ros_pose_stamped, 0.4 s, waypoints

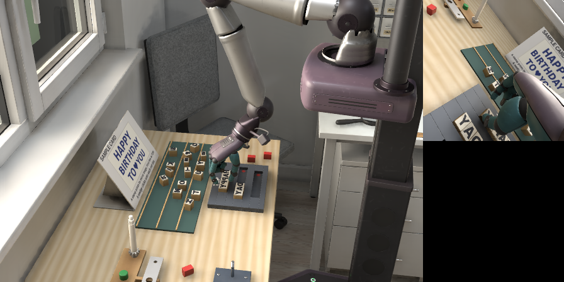R 360 70 63, 0 0 -100, 83 56 0, 18, tips 15 24 124, 16 70 125, 6 43 74, -10 40 66, -22 40 59. Base. Camera 11 1352 986, 25 -82 -51, -96 -29 0
pose: {position: {x: 0.3603, y: 0.0697, z: 0.0628}, orientation: {x: -0.468, y: -0.884, z: 0.002, w: 0.000}}
gripper: {position: 0.0177}
thumb: {thumb_x: 0.0154, thumb_y: 0.0239, thumb_z: 0.1242}
index: {index_x: 0.0156, index_y: 0.0699, index_z: 0.1250}
middle: {middle_x: 0.0061, middle_y: 0.0432, middle_z: 0.0739}
ring: {ring_x: -0.0099, ring_y: 0.0402, ring_z: 0.0658}
little: {little_x: -0.0216, little_y: 0.0395, little_z: 0.0593}
base: {forward: 0.0000, left: 0.0000, turn_left: 0.000}

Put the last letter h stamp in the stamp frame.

pose: {position: {x: 0.4055, y: 0.1162, z: 0.0634}, orientation: {x: -0.205, y: -0.979, z: 0.001, w: 0.000}}
thumb: {thumb_x: 0.0155, thumb_y: 0.0237, thumb_z: 0.1242}
index: {index_x: 0.0155, index_y: 0.0692, index_z: 0.1250}
middle: {middle_x: 0.0060, middle_y: 0.0435, middle_z: 0.0733}
ring: {ring_x: -0.0100, ring_y: 0.0402, ring_z: 0.0657}
little: {little_x: -0.0214, little_y: 0.0395, little_z: 0.0595}
base: {forward: -0.0001, left: 0.0002, turn_left: 0.000}
